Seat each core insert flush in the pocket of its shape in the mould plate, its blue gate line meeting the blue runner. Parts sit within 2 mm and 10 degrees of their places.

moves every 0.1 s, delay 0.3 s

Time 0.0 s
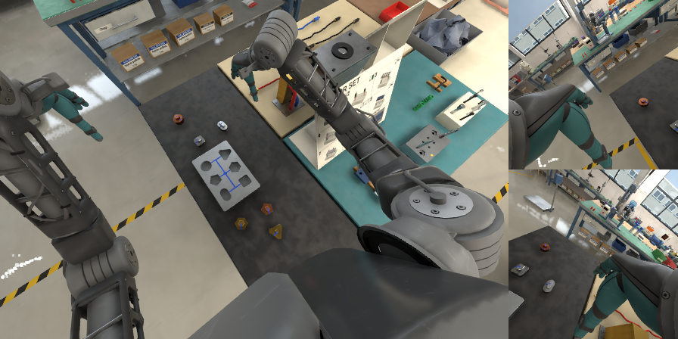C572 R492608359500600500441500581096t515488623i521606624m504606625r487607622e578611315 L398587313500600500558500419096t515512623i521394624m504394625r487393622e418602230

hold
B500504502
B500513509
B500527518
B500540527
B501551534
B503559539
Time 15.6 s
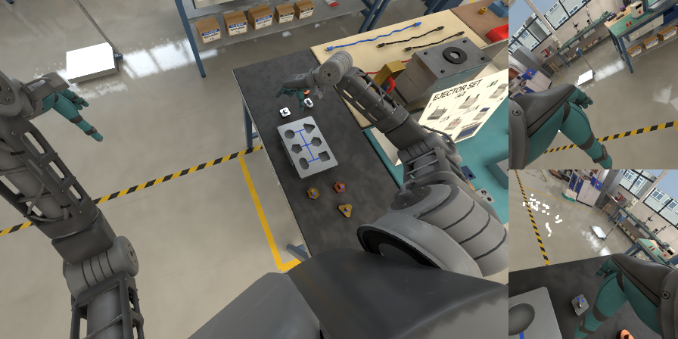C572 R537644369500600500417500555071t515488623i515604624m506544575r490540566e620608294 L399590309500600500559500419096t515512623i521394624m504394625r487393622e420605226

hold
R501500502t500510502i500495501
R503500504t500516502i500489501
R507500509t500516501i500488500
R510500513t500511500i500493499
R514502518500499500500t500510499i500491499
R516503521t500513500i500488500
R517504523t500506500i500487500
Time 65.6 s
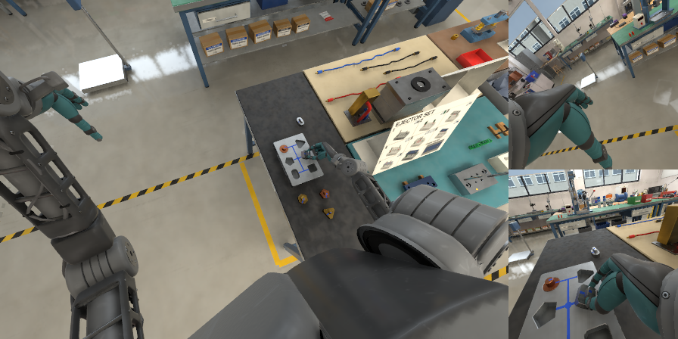C571 R569694336437577509518503598006t514532624i520563625m507544566r490540559e613629224 L398590314500600500559500419096t515512623i521394624m504394625r487393622e419606231

R499499500
R499497500
R499495500t506522492r500501499
R500494501
R500494501e506496501
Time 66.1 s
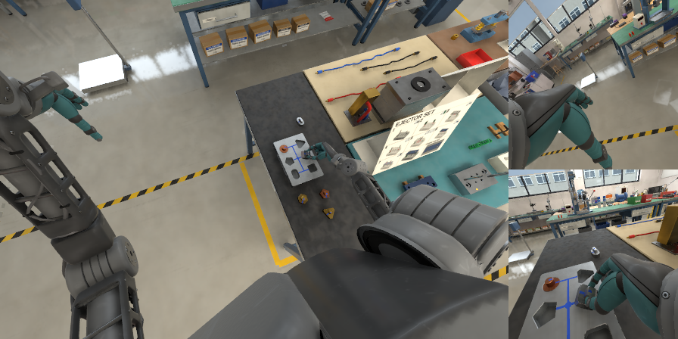C571 R569694336437577509518503598006t515532623i521563625m507544563r490542557e613629224 L398590314500600500559500419096t515512623i521394624m504394625r487393622e419606231

R500493501e508495502
R501492501
R501492501t507523491
R500493500e504496499
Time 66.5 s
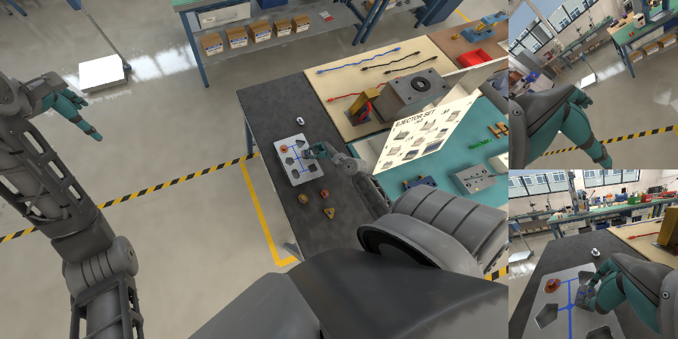C571 R569692336437577509518503598006t516532624i521563625m507545563r490543556e614628224 L398590314500600500559500419096t515512623i521394624m504394625r487393622e419606231

R500493499e506495500
R501494499e506496500
R501495500e503498500
R500495501e501499500
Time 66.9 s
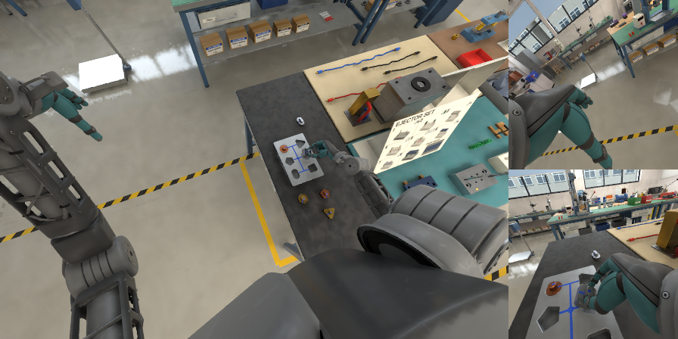C571 R569689336437577509518503598007t517532624i521563625m507545563r490543556e615627223 L398590314500600500559500419096t515512623i521394624m504394625r487393622e419605231

Re500499500
R500498500
hold
Rt506523491
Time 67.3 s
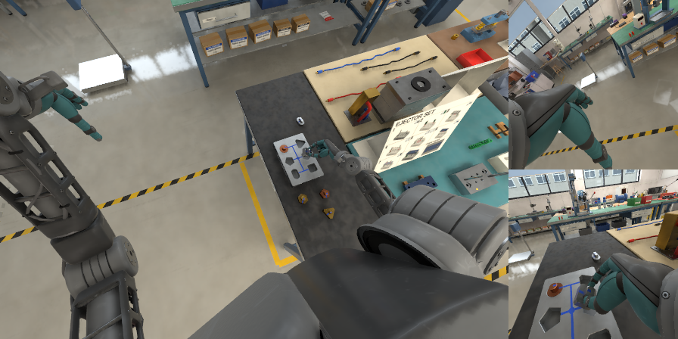C571 R569687336437577509518503598007t518532624i521563625m507545563r490543556e617625223 L398590314500600500559500419096t515512623i521394624m504394625r487393622e419605231

hold
hold
R501500500500500499500
R501500500500499498500
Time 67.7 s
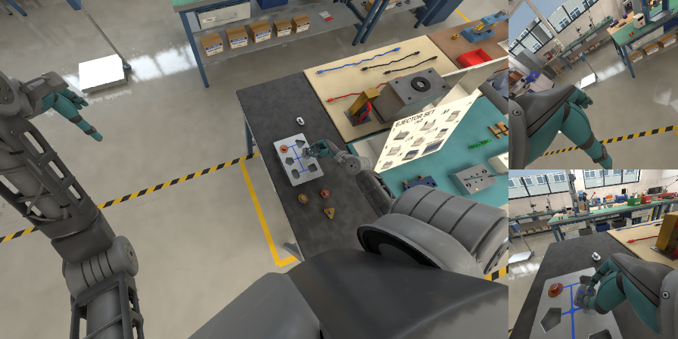C571 R569687336437577509518503598007t518532624i521563625m507545563r490543556e617625223 L398590314500600500559500419096t515512623i521394624m504394625r487393622e419606231

R500499498501498497500
R500498496501498496500
R501499494502497494500
R501499493502497493500
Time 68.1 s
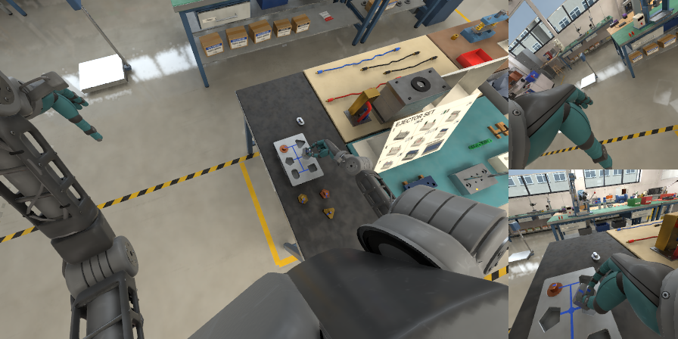C571 R569688336438578509517503598007t521532624i521562625m507545563r490543556e617626223 L398590314500600500559500419096t515512623i521394624m504394625r487393622e419606231

R502499492502496491500
R502499492502495490500
R501498492502495490500
R501498492501495491500
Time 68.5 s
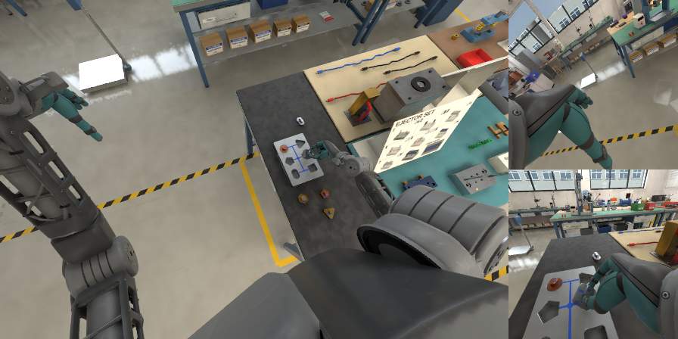C571 R570687334443582508514500599007t521532624i521562625m507545563r490543556e616625221 L398590314500600500559500419096t515512623i521394624m504394625r487393622e419606231

R501498492501495491500
R502498492501494490500
R501498492501494490500
R501499492501495490500
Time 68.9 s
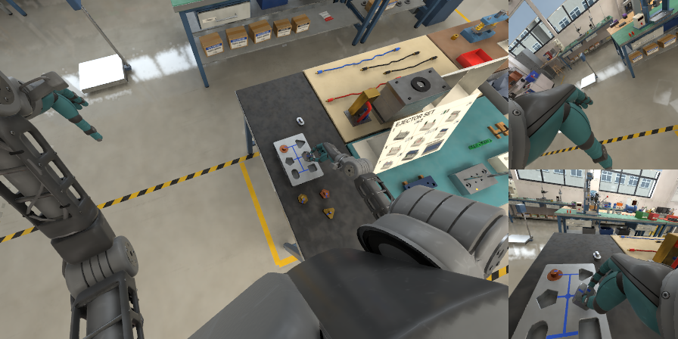C571 R571687330456590507506495600007t521531624i521562625m507545563r490543556e616624218 L398590314500600500559500419096t515512623i521394624m504394625r487393622e419606231

R501499492501495491500
R501498492500494491500
R502498492500494490500
R502499492500494490500
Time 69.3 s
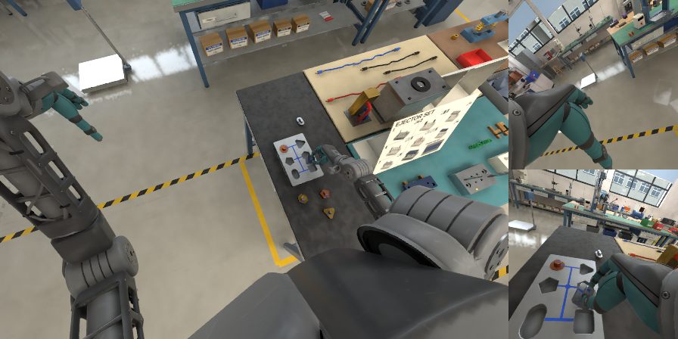C571 R572687326469595505497493600007t521531624i521562625m507545563r490543556e615623216 L398590314500600500559500419096t515512623i521394624m504394625r487393622e419606231

R501500491500495491500
R501501493500495492500
R502502495499496494500
R502502497499496496500
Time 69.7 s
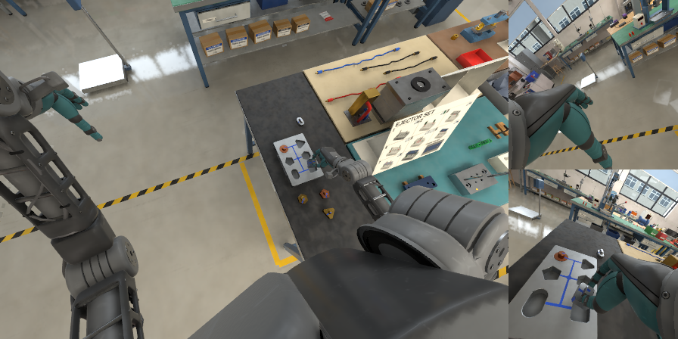C571 R573687323483598504488494599007t522531624i521562625m507545563r490543556e616621214 L398590314500600500559500419096t515512623i521394624m504394625r487393622e419606231

R501501498500497497500
R500501499500498498500
hold
hold
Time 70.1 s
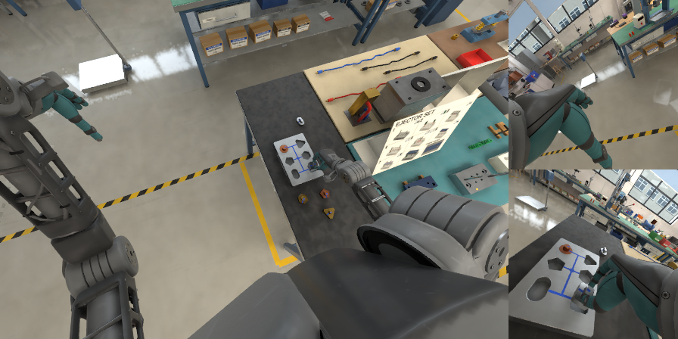C571 R574688320492600502481496598007t522531624i521562625m507545563r490543556e617620214 L398590314500600500559500419096t515512623i521394624m504394625r487393622e419606231

hold
hold
R500499500
R500499499501499499500
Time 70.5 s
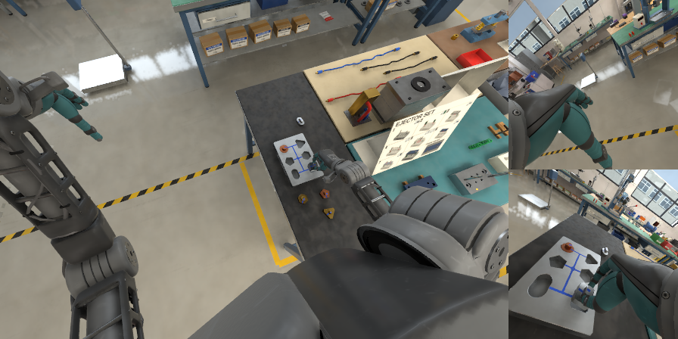C571 R574689320494600502479497598007t522531624i521562625m507545563r490543556e617620214 L398590314500600500559500419096t515512623i521394624m504394625r487393622e419606231

R499499499501498498500
R499500499501497497500
R499500500502496497500t501523491i499476489
R500500500502495497500
R500500500502495496500
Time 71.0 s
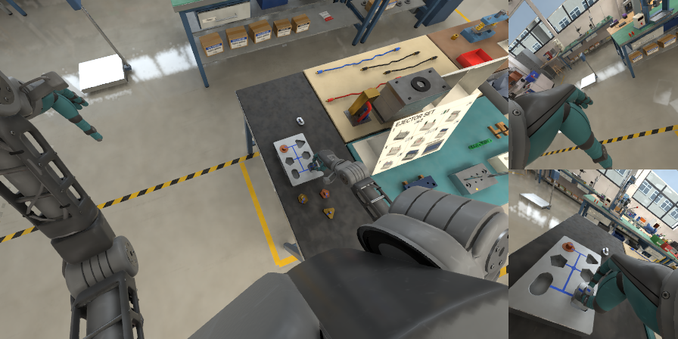C571 R574689320496600503477496597007t522531624i521562625m507545563r490543556e617620214 L398590314500600500559500419096t515512623i521394624m504394625r487393622e419606231

R500500500502495496500t504524491i493475488
R499500500502495497500
R500500500501496497500t509524491i495475488
R500500500501498498500t504524491i504481493
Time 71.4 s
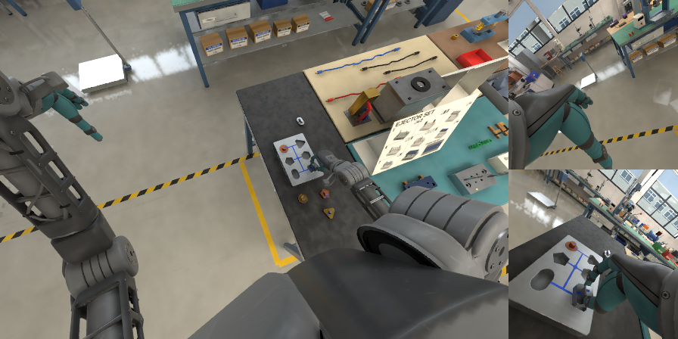C571 R574689320500600505471495596006t518532624i530560625m507545563r490543556e618619215 L398590314500600500559500419096t515512623i521394624m504394625r487393622e419606231

R499500500501499499500t498523491
Rt494522492i503480492
hold
Rt493521492i504478491
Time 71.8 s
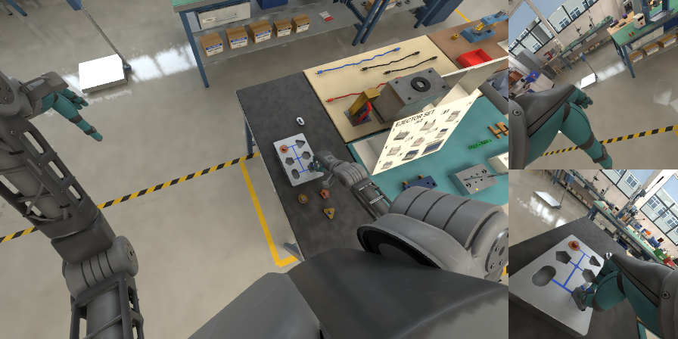C571 R574690320504600508466494594005t528533623i515561625m507545563r490543556e619619215 L398590314500600500559500419096t515512623i521394624m504394625r487393622e419606231

hold
hold
Rt494518494i503481493
Rt495515495i503483494
